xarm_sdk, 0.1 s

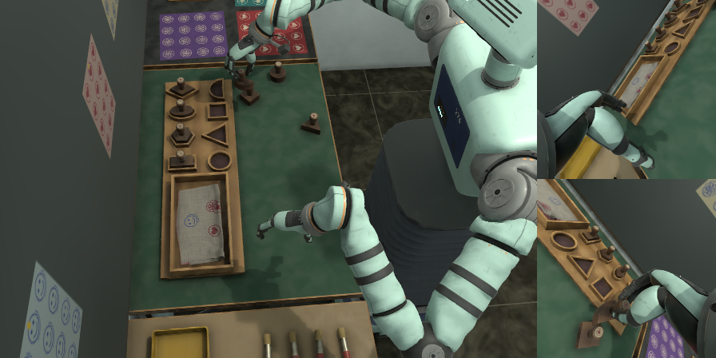R 538 -315 128, 0 1 -100, 99 13 0, 15, tips 13 24 104, 18 51 105, 3 53 105. L 473 173 137, 0 1 -100, -97 26 0, 81, tips 13 10 103, 18 -89 104, 3 -90 106. Base. Camera 581 623 1095, -7 -53 -85, -100 9 3
right.set_servo_cartesian([538.2, -315.2, 127.5, -180.0, -0.6, 97.3])
right.set_gripper_position(161)
right.move_thumb(13.4, 24.2, 104.5)
right.move_index(18.2, 51.4, 105.1)
right.move_middle(3.3, 52.9, 105.3)
left.set_servo_cartesian([472.7, 173.0, 137.3, -179.9, 0.4, -105.1])
left.set_gripper_position(850)
left.move_thumb(12.6, 10.3, 103.1)
left.move_index(17.7, -89.3, 104.1)
left.move_middle(2.9, -89.9, 105.6)
base.move(0.0, 0.0, 0.0)

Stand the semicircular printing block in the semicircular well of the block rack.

right.set_servo_cartesian([545.9, -320.4, 127.8, -180.0, -0.2, 89.8])
right.set_gripper_position(2)
right.move_thumb(14.5, 38.0, 100.5)
right.move_index(17.6, 43.4, 102.3)
right.move_middle(3.5, 47.1, 102.9)
left.set_servo_cartesian([472.7, 173.0, 137.4, -179.8, 0.3, -105.1])
left.move_thumb(12.6, 10.7, 103.8)
left.move_index(17.6, -89.4, 104.1)
left.move_middle(3.0, -90.1, 105.5)
base.move(0.2, 0.1, 0.0)
